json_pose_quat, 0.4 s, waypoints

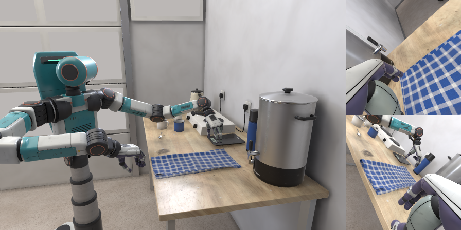R 486 -42 1031, 4 25 -97, 17 95 26, 30, tips 15 25 122, 21 70 123, 4 70 123, -13 70 119, -28 72 108. L 593 499 993, 11 5 -99, -83 56 -6, 93, tips 15 10 122, 24 -104 119, 6 -105 123, -9 -32 79, -19 -33 72. Camera 1088 -606 1478, -56 78 -28, 82 57 -2
{"right": {"position": [0.486, -0.042, 1.031], "rotation": [0.009, 0.085, 0.988, 0.129], "gripper": 0.030, "thumb": [0.015, 0.025, 0.122], "index": [0.021, 0.070, 0.123], "middle": [0.004, 0.070, 0.123], "ring": [-0.013, 0.070, 0.119], "little": [-0.028, 0.072, 0.108]}, "left": {"position": [0.593, 0.499, 0.993], "rotation": [0.060, -0.468, 0.881, -0.003], "gripper": 0.093, "thumb": [0.015, 0.010, 0.122], "index": [0.024, -0.104, 0.119], "middle": [0.006, -0.105, 0.123], "ring": [-0.009, -0.032, 0.079], "little": [-0.019, -0.033, 0.072]}}

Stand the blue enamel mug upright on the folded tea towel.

{"right": {"position": [0.484, -0.041, 1.032], "thumb": [0.015, 0.024, 0.122], "index": [0.020, 0.071, 0.123], "ring": [-0.013, 0.071, 0.120]}, "left": {"position": [0.502, 0.539, 1.011], "rotation": [0.046, -0.579, 0.814, -0.003], "index": [0.024, -0.103, 0.118], "middle": [0.006, -0.104, 0.122], "ring": [-0.009, -0.031, 0.078], "little": [-0.018, -0.032, 0.071]}}
